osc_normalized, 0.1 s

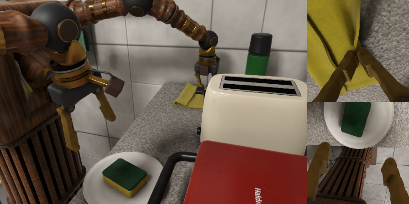R 399 -155 176, 0 17 -99, -30 -94 -16, 85. L 561 396 35, 1 0 -100, 100 -7 1, 1. Camera 663 -480 430, -32 83 -45, 94 34 -5

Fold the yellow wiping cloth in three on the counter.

[0.000, 0.000, 0.000, 0.000, 0.000, 0.000, -0.70, -0.103, 0.008, 0.020, 0.000, 0.000, 0.000, 1.00]
